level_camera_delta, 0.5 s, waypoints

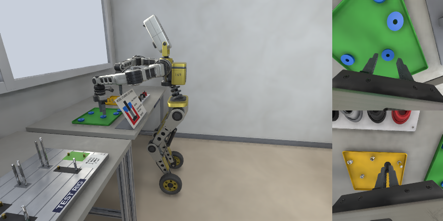R -383 352 1422, -1 100 0, 12 0 -99, 9. L -425 400 1080, 0 100 0, 60 0 -80, 52. Base. Camera 449, 0 34 94, 100 0 0

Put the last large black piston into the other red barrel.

R618492454500500500497 L500500500
